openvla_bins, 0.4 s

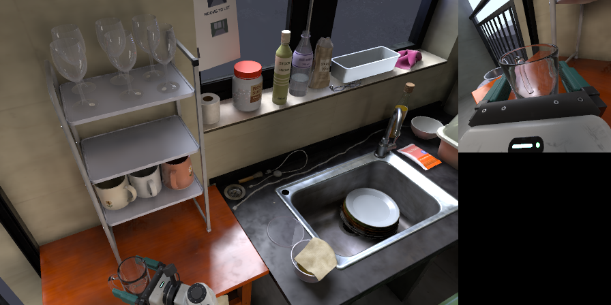R -275 341 917, -93 -22 28, 36 -60 71, 94. Camera 948, -1 -76 -64

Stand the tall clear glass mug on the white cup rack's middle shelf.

128 128 128 128 128 128 146
